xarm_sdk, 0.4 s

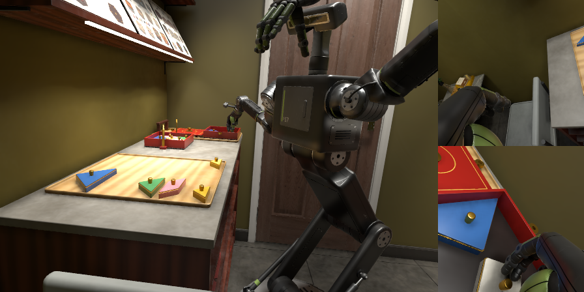R -52 -835 910, 1 0 -100, 0 -100 0, 20, tips 15 30 125, 24 65 125, 7 65 125, -10 40 66, -21 39 60. L 341 253 1276, 0 0 -100, -100 0 0, 96, tips 15 12 123, 21 -106 124, 4 -106 125, -13 -107 122, -28 -104 102. Base. Camera 705 789 1196, -38 -90 -22, -93 38 4
right.set_servo_cartesian([-52.0, -834.5, 909.5, 179.8, -0.4, -0.1])
right.set_gripper_position(179)
right.move_thumb(14.7, 29.6, 124.7)
right.move_index(23.7, 64.7, 125.5)
right.move_middle(6.5, 64.8, 125.3)
right.move_ring(-10.0, 40.1, 66.1)
right.move_little(-21.5, 39.5, 59.6)
left.set_servo_cartesian([340.5, 253.1, 1276.2, -180.0, 0.0, -89.9])
left.set_gripper_position(850)
left.move_thumb(15.0, 12.0, 123.1)
left.move_index(21.1, -105.7, 124.2)
left.move_middle(4.0, -106.2, 125.3)
left.move_ring(-12.6, -106.9, 121.5)
left.move_little(-28.2, -104.4, 102.2)
base.move(0.0, 0.0, 0.0)

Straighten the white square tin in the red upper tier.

right.set_servo_cartesian([-52.1, -834.5, 909.7, 179.8, -0.4, -0.1])
right.set_gripper_position(49)
right.move_thumb(14.8, 37.5, 124.7)
right.move_index(23.7, 56.8, 125.5)
right.move_middle(6.5, 56.9, 125.3)
right.move_ring(-10.0, 40.2, 66.2)
right.move_little(-21.3, 39.0, 59.7)
left.set_servo_cartesian([340.5, 253.2, 1276.2, -180.0, 0.0, -89.9])
